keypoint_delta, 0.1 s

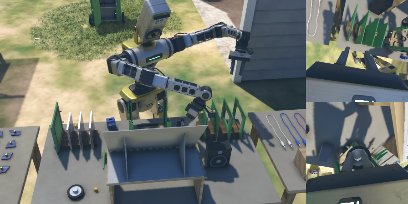R 168 1127 1280, -43 89 -13, -37 -31 -88, 25. L 476 1006 1597, -15 91 -39, -97 -21 -12, 45. Base. Camera 1334, 0 61 80, 100 0 0

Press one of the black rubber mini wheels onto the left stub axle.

R501551512483490500501502515 L500500500 B500500500
